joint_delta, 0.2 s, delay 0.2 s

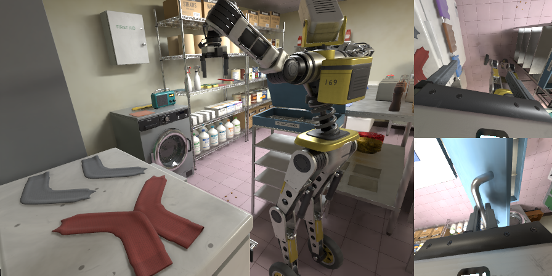R joints 123 81 -98 102 -82 99 6, 406 -417 1165, 23 5 -97, -27 96 -2, 12. L joints -6 125 25 109 128 -93 30, 345 333 1212, 0 0 -100, 0 -100 0, 110. Torso joints 465. Base. Camera -509 896 1266, 81 -47 -34, -52 -85 -6

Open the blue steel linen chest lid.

R644495337498514475489489 L499504502498503499500500 T499 B500500500
